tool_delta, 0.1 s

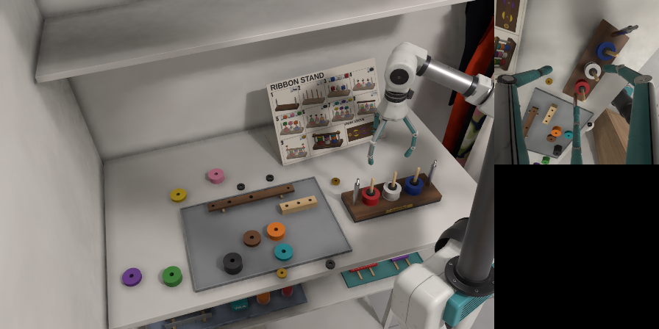R 363 948 1003, 0 100 0, 23 0 -97, 117, tips 0 -62 200, 57 33 200, -57 33 200. Base. Camera 1133, -5 70 71, 100 7 0

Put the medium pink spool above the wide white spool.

R502498499500500500479t500512500i490494500m510494500 B500500500
